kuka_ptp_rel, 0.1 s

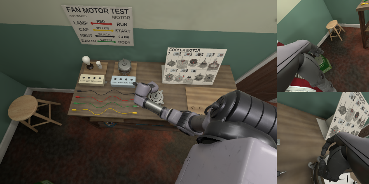R joints -2 10 78 -26 -84 106, 347 -450 77, 0 1 -100, -20 -98 0, 5, tips 15 31 108, 22 59 109, 5 43 67, -12 42 59, -28 39 54. L joints -52 49 123 -4 -37 59, 265 415 198, 0 0 -100, -99 -14 0, 96, tips 15 12 123, 26 -105 124, 5 -106 125, -16 -106 122, -40 -102 103. Torso joints 662. Base. Head -57 65. Camera 193 -51 953, 23 -35 -91, -84 -54 0

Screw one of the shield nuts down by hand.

R: PTP_REL {A1 -3.86, A2 1.73, A3 3.11, A4 1.33, A5 8.24, A6 -9.25}
R: GRIP(7.1)
R: SET_ring({ring_x 0.2, ring_y -1.5, ring_z 4.2})
R: SET_little({little_x 0.2, little_y -0.9, little_z 2.4})
L: PTP_REL {A1 -0.06, A2 -0.01, A3 0.00, A4 -0.05, A5 0.02, A6 0.03}
